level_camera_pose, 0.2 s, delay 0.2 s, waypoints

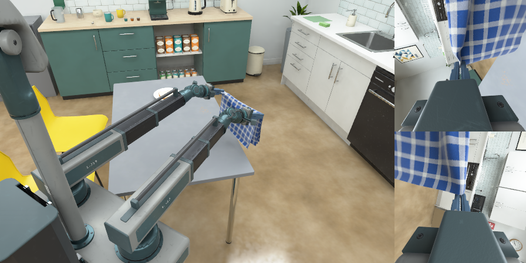R 323 765 1167, 77 35 54, 27 -94 22, 2. L 142 766 1422, 70 35 62, -33 93 -15, 4. Camera 1763, 0 59 80, 100 0 0
R581691542577535554527406522002 L536691606570535562467593485004

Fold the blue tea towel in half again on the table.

R587691533587534536531406515002 L557691605579534551462592497006
